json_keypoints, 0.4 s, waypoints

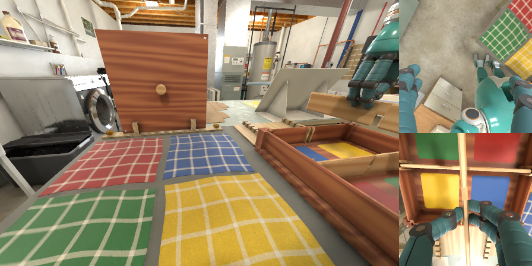R 110 -560 189, 0 0 -100, 51 86 0, 2, tips 0 -10 145, 12 9 146, -12 9 146. L 333 286 526, 0 0 -100, 0 -100 0, 126, tips 0 75 145, 12 -74 147, -12 -74 147. Base. Head -46 25. Camera 172 -66 252, 63 -65 -42, -72 -70 0
{"right": {"points": [110.4, -559.6, 308.7, 104.7, -569.2, 188.8, 115.9, -550.4, 188.7], "thumb": [0.0, -9.6, 144.8], "index": [11.5, 9.5, 146.1], "middle": [-11.5, 9.4, 146.3]}, "left": {"points": [333.4, 285.5, 645.6, 333.1, 212.7, 525.4, 333.3, 358.8, 525.7], "thumb": [0.0, 75.1, 145.4], "index": [11.5, -74.1, 146.5], "middle": [-11.5, -74.1, 146.5]}, "base": [0.0, 0.0, 0.000], "head": [-0.801, 0.435]}

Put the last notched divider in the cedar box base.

{"right": {"points": [85.5, -543.7, 282.1, 79.0, -551.5, 162.1, 90.9, -535.3, 162.1], "thumb": [0.0, 13.1, 131.8], "index": [11.5, -7.4, 138.0], "middle": [-11.5, -8.9, 137.5]}, "left": {"points": [333.7, 285.7, 645.4, 333.3, 212.9, 525.2, 333.6, 359.0, 525.5]}, "head": [-0.799, 0.435]}
